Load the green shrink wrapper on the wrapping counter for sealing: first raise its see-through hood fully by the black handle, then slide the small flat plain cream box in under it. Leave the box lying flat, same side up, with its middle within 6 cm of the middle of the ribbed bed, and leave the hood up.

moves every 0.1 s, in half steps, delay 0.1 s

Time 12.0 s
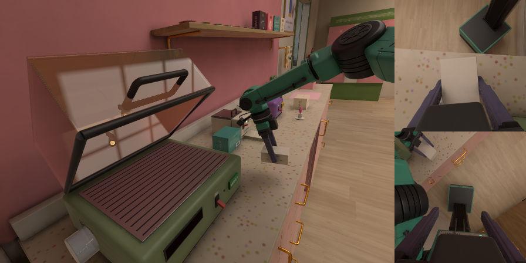C522 R625497365500600500599500516080e690471354 L568596402532594486459501409059e591508356

L486470492498464496500
L485470491498464496500
L483472489500462496500
L483472489500462496500
L483474489500464496500
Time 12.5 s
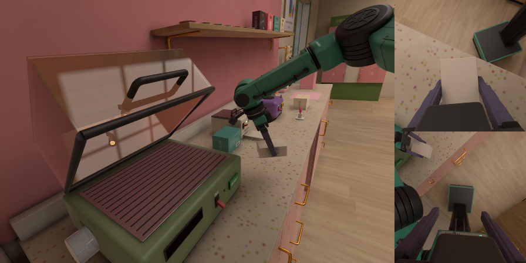C522 R625497365500600500599500516080e690471354 L563588400539592498494501400059e591501355

L481474488499464497500
L477474488499464497500
L475474487500464496500
L472474485500464496500e485478491
L466472483500464496500
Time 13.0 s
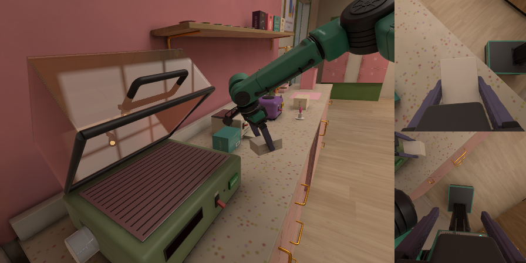C522 R625497365500600500599500516080e690471354 L557581397541591513529500404059e591495353

L457472478502464497500
L449474476502464497500
L442478471502464497500
L433482471502464497500
L430488469502464497500
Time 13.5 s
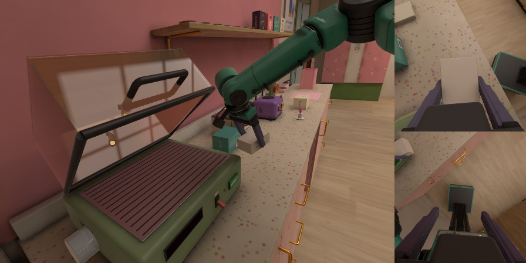C522 R625497364500600500599500516080e690472354 L544575391537589528561500420059e585489350

L429494470503464499500
L429496470503462499500
L433500471504462498500
L440502472503464499500
L445502475503466499500
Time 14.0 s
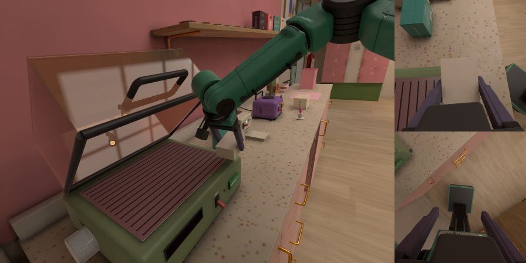C522 R624497365500600500599500516080e690472354 L522574383526586543586500450059e573490347

L452502479503470499500
L461502483503476499500
L477500488502484501500
L493498496
hold
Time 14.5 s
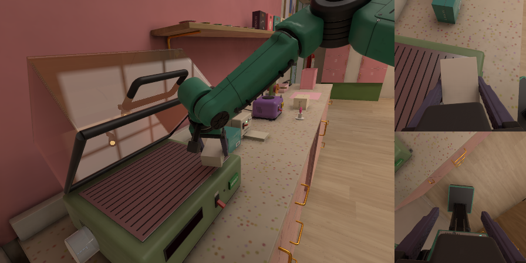C522 R624497365500600500599500516080e690472354 L511575378516585550595500470059e569491346

hold
L504496498500498500500
hold
hold
L487500494503490499500
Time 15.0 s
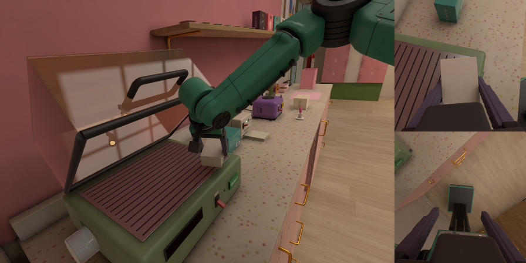C522 R625497365500600500599500516080e690472354 L511575379515586550596500471059e570490346

L472502492506480499500
L460502489507472500500
L452504487507466500500
L447506486507464500500
L446504488508464503500
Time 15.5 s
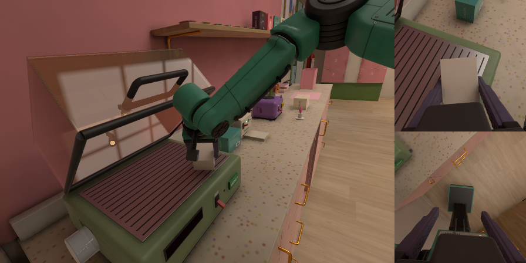C522 R624497365500600500599500516080e690472354 L501576376504583556600500494059e564492344

L446506485508464503500
L446508485508464503500
L446508485508466503500
L446508485506468501500
L450510486505474503500
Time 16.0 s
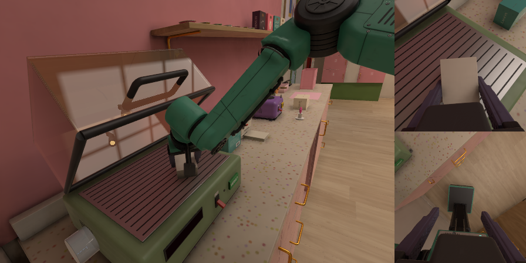C522 R625497365500600500599500516080e690472354 L486579373485579560597500525059e560494343

L455516486503480502500
L460516489503486502500
L471514494502492501500
L486508496
L498502496
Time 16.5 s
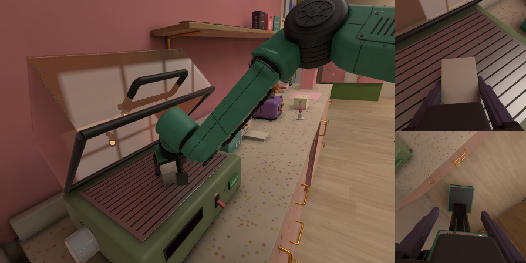C522 R624497365500600500599500516080e690472354 L474582371474577558591500541059e555499340

hold
hold
L504500498502500501521
L504498498
L503496499
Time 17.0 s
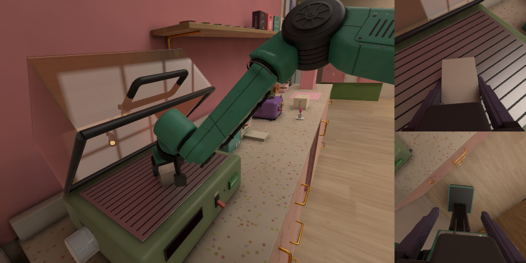C522 R625497365500600500599500516080e690472354 L474582370473577559591500541067e555499340

L505490496
L515478476497502501500
L524466454496500500500
L533456431493500496500
L539454414487500494500
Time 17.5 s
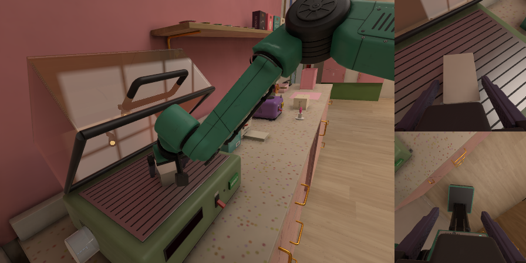C522 R624497365500600500599500516080e690472354 L477577364474578557591501541080e558493340

L542456406482500491500
L543460404480502490500
L542466406479502489500
L539470411479500489500
L535476425480500490500
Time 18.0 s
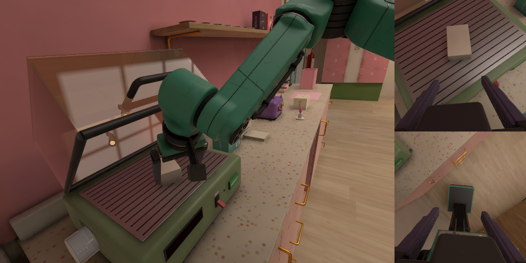C522 R625497364500600500599500516080e690472354 L487567341479587544591501541080e563486340

L529484442485502491500
L517490466490502494500
hold
hold
hold
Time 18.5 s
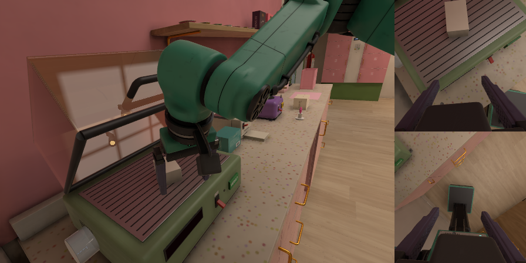C522 R625497364500600500599500516080e690472354 L492564328484593534591500541080e565485340

hold
L504498498
hold
hold
hold
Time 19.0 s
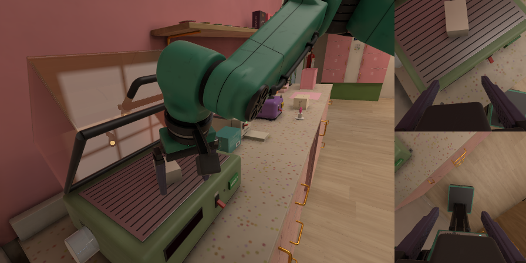C522 R625497364500600500599500516080e690472354 L492564328485593534591500541080e565485340

hold
hold
hold
